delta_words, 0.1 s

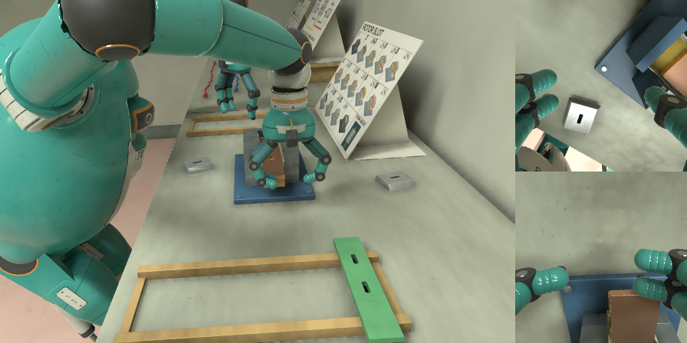R 41 342 659, 0 100 0, -100 0 -4, 48, tips 0 -33 129, 12 32 131, -12 32 131. L -57 277 929, 1 100 0, 63 -1 -77, 72, tips 0 46 145, 12 -44 147, -12 -44 147. Base. Camera 401, -2 43 90, 100 5 0

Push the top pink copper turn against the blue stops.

R left 1 away 10t500500500i500500500 L left 6 down 3 away 11 ccw 8 open 1t500500500i500500500m500500500 B500500500
